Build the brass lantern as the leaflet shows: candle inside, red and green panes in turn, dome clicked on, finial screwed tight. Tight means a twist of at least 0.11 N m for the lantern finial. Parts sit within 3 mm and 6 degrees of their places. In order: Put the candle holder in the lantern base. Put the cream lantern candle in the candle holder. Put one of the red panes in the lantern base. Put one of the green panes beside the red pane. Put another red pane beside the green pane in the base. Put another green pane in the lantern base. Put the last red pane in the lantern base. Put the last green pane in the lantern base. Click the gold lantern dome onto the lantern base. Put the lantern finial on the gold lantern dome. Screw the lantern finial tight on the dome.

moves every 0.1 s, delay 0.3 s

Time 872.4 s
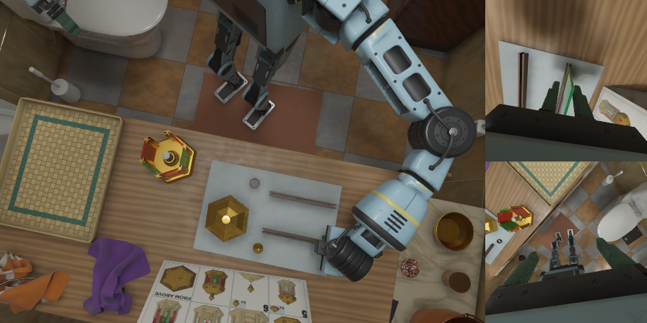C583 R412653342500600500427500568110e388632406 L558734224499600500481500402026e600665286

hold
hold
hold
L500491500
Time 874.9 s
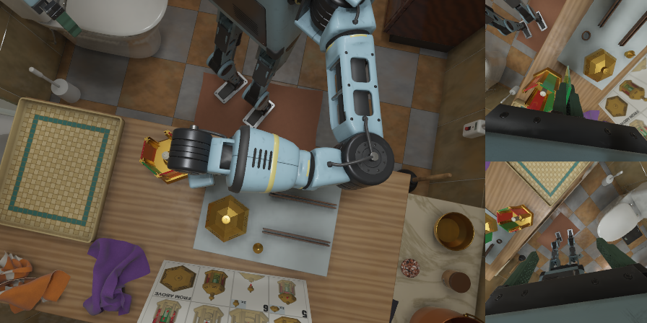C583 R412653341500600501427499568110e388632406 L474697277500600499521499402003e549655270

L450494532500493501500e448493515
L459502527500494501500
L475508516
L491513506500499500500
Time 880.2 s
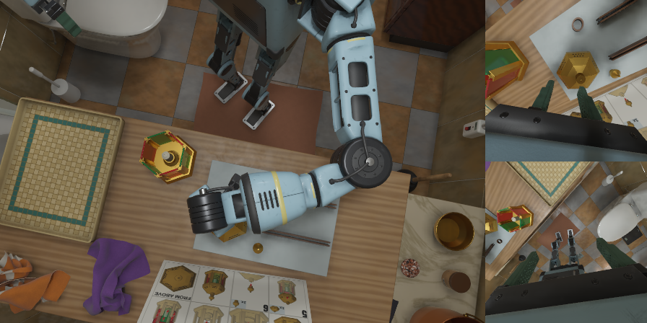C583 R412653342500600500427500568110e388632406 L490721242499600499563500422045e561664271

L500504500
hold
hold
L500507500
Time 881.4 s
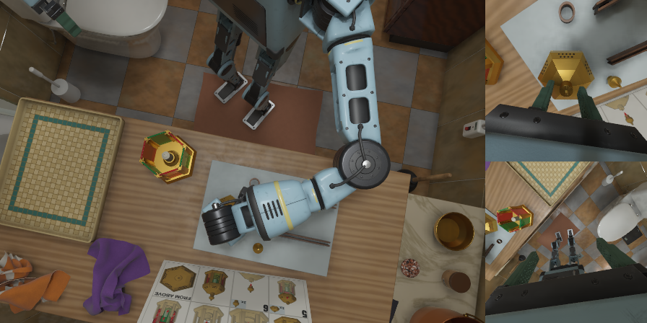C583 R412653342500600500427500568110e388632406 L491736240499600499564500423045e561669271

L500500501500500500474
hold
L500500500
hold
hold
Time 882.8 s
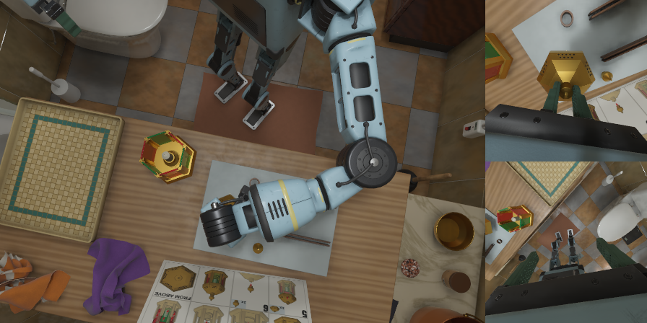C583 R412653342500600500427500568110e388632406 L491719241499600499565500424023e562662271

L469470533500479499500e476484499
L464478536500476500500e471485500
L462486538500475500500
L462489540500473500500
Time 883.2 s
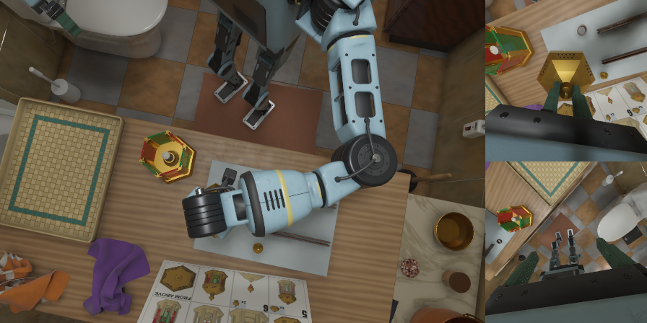C583 R412653342500600501427500568110e388632406 L482700250499600499579500439023e555656270

L463493541500473500500
L461495542500473500500
L463500539501475500500
L467505535501477500500
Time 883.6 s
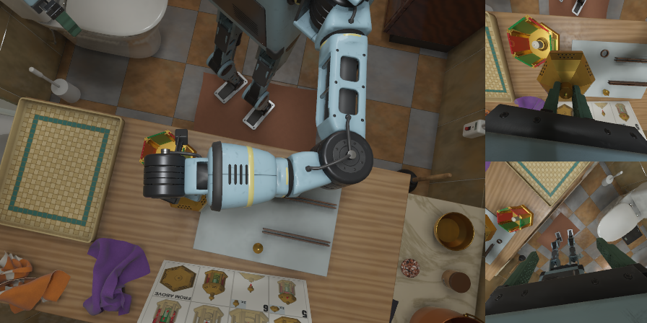C583 R412653342500600501427500568110e388632406 L464694269500600499598500479023e540652271

L479511522500485500500
L491513509500494501500
L499509502500498501500
hold
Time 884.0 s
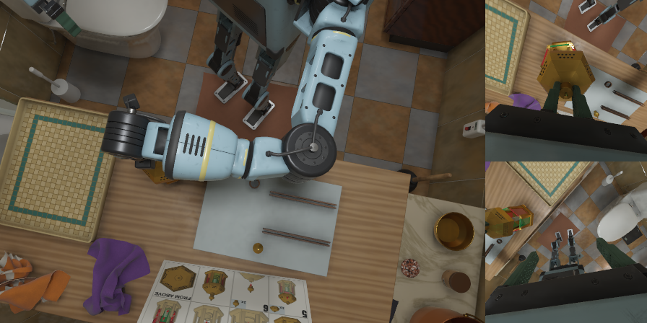C583 R412653342500600501427500568110e388632406 L451696283501600499600500509023e526652274

hold
hold
L499505500
L499510499
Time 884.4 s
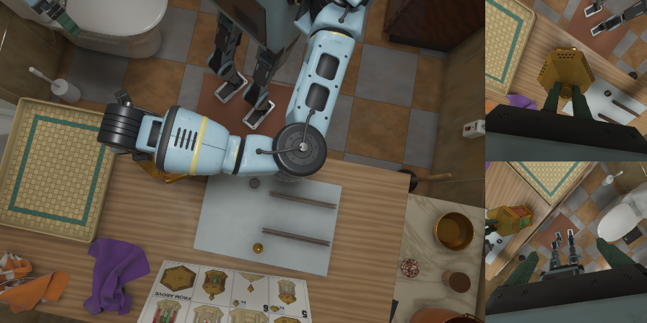C583 R412653341500600500427500568110e388632406 L450699284500600499599500512023e526653274

L499511499
L499509500
L500507500
L500507500
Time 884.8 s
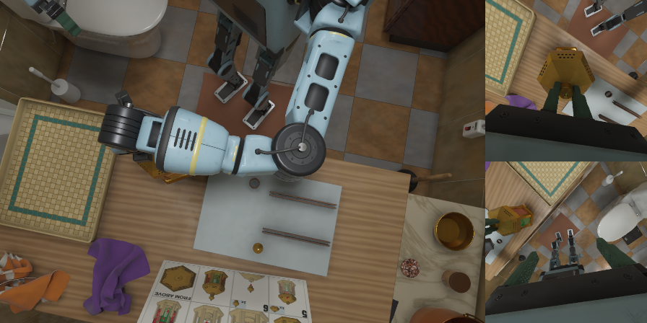C583 R412653342500600501427500568110e388632406 L449702284500600499599500512023e526655274

hold
hold
L500499500
hold
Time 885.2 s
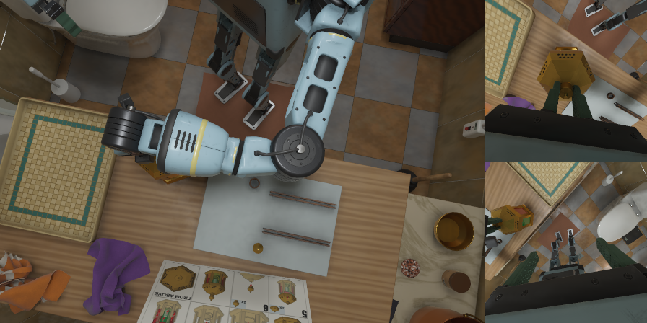C583 R412653342500600500427500568110e388632406 L449705284500600499599500512023e526656274

hold
L500501500
L500503500
L500505500
L500504500
hold
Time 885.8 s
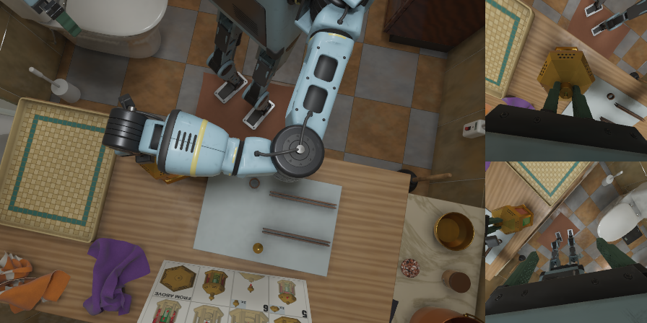C583 R412653342500600500427500568110e388632406 L449706284500600499599500512023e526657274

hold
hold
L500500499
hold
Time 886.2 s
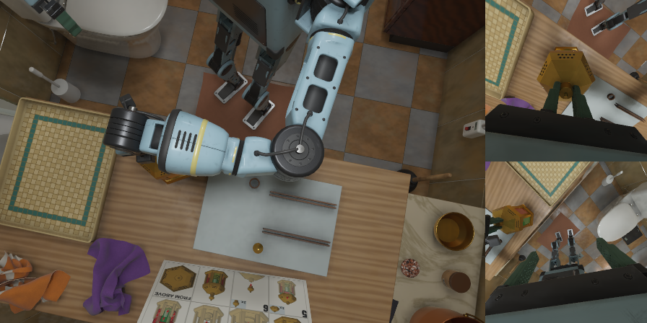C583 R412653342500600501427500568110e388632406 L449706284500600499599500512023e526657274

hold
hold
L500500500
hold
hold
hold
L500499500
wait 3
L500500500500500500522
hold
hold
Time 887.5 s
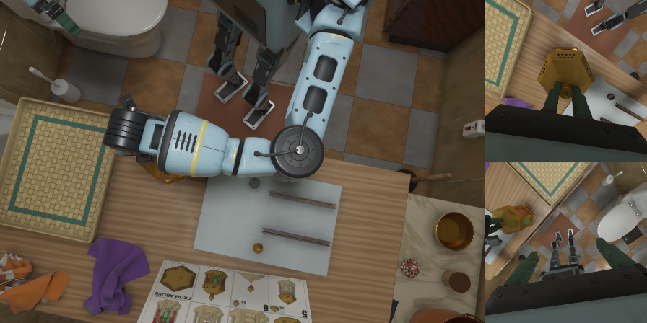C583 R412653342500600500427500568110e388632406 L449706284500600499599500512023e526657274

hold
hold
hold
L500492500
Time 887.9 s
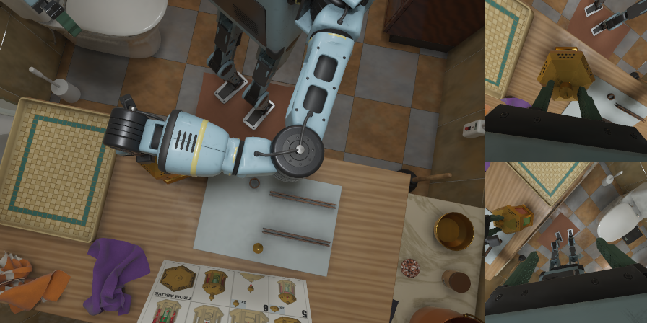C583 R412653342500600500427500568110e388632406 L449706284500600499599500512045e526657274

L501482498
L505470493
L513466487500500500503
L525482474
L537504462500501500500
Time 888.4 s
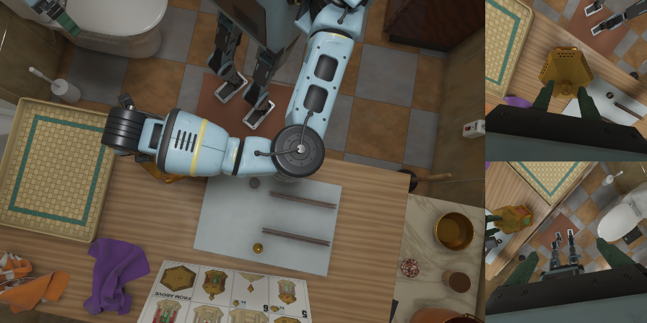C583 R412653342500600500427500568110e388632406 L450701283500600499599500512045e527653274

L543520457
L543526458501501500500
L543529458
L542528459500501499500
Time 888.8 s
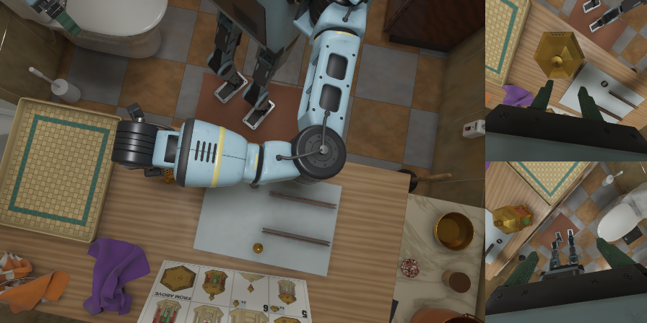C583 R412653342500600500427500568110e387632406 L462696271500600499599500511048e541654271

L542529458
L540529458499501500500
L540528458e526507503
L541528458500501500500e522506503
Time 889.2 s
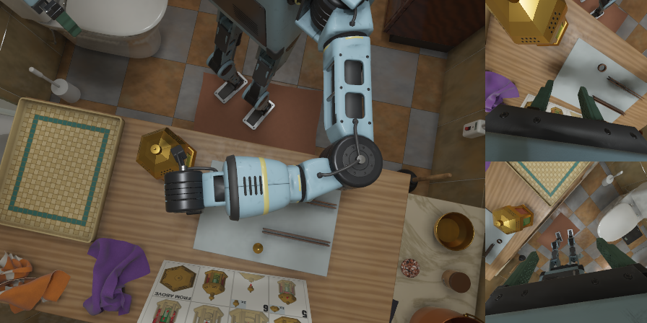C583 R412653342500600500427500568110e387632406 L481709253500600500600500510048e557661270

L541528458500501500500
L539531459500501500500
L535531464499501500500
L529532470
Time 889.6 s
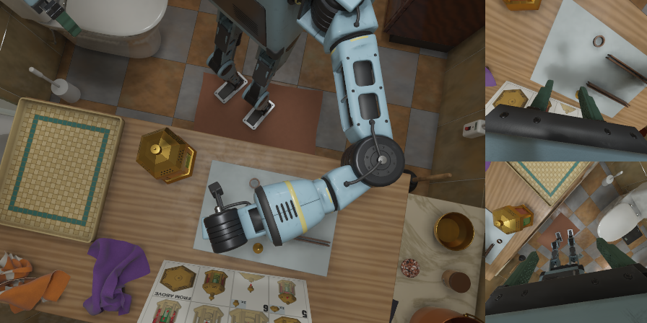C583 R412653342500600500427500568110e387632406 L501723232500600500600500508048e567664272

L518527482
L506519494
L500510499
hold
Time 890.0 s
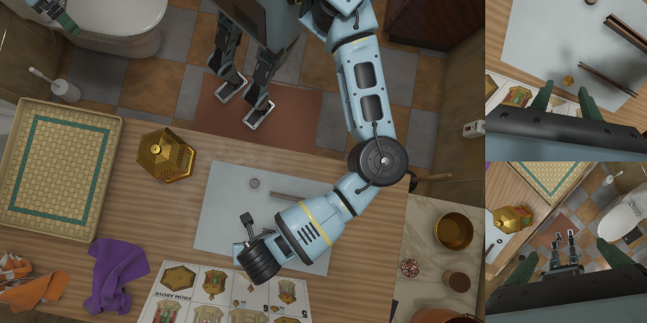C583 R412653342500600500427500568110e387632406 L513735220500600500600500507048e568669272

hold
L500500501
hold
L500504500
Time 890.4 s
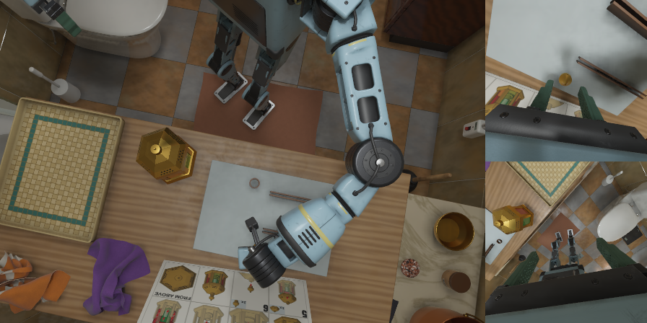C583 R412653342500600500427500568110e387632406 L514738219500600499600500507048e568670272

L499512499
L499521499500501500500
L499529500
L499528500
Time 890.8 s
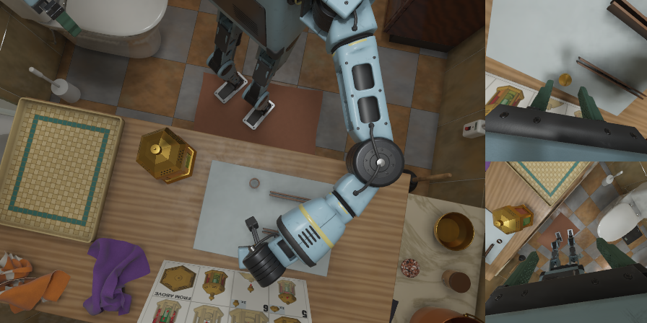C583 R412653342500600500427500568110e388632406 L514740219500600499600500507048e568671272

L499520500
L499511500
hold
hold
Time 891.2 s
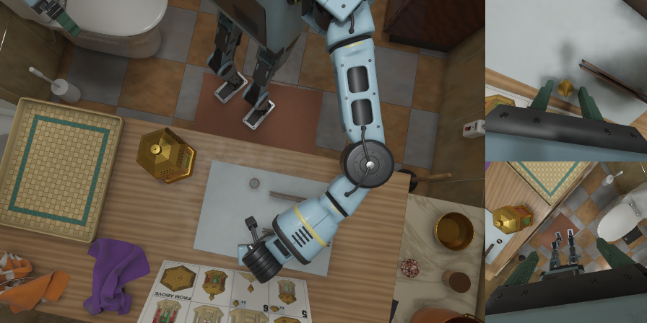C583 R412653342500600501427500568110e387632406 L513751219500600499600500506048e565676272

L500500500500500500477
hold
hold
hold
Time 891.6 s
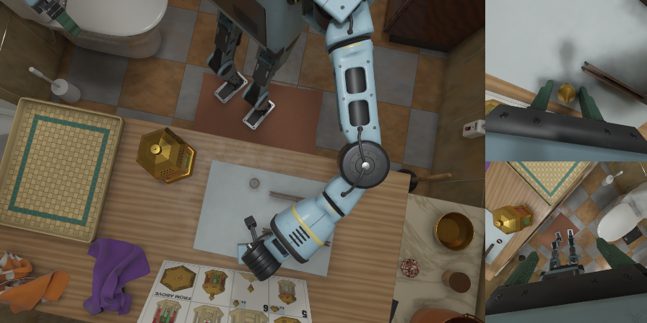C583 R412653342500600500427500568110e388632406 L513753219500600499600500506040e565676272

hold
L500500500500500500495
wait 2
L500490501
L499478502
L495463506500498500500
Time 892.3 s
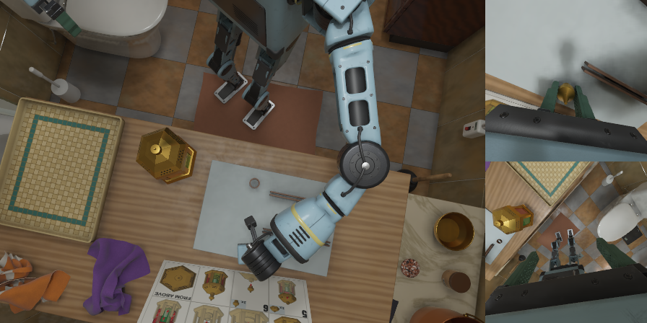C583 R412653342500600500427500568110e387632406 L513753219500600499600500506029e565676272

L489454513501495500500
L481452521500492500500e504479499
L472456529500490500500
L466462535501488500500
